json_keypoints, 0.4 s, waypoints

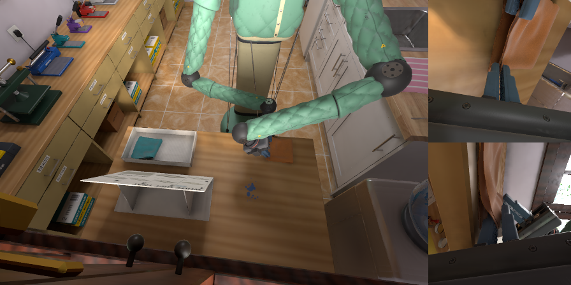R 604 56 24, 99 1 -10, 10 29 95, 8. L 691 43 30, 0 61 -79, 0 79 61, 4. Base. Camera 1157 -110 868, -52 -11 -85, -12 99 -5
{"right": {"points": [484.7, 54.7, 36.0, 602.8, 51.5, 10.2, 605.5, 59.7, 37.4]}, "left": {"points": [691.4, -30.5, 125.3, 691.1, 52.4, 37.7, 691.0, 33.3, 23.0]}, "base": [0.0, 0.0, 0.000]}

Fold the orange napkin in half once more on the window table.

{"right": {"points": [484.8, 53.7, 37.0, 602.4, 49.2, 7.3, 605.9, 59.9, 42.8]}, "left": {"points": [691.2, -30.9, 125.4, 691.0, 57.2, 41.8, 690.9, 27.9, 19.2]}}
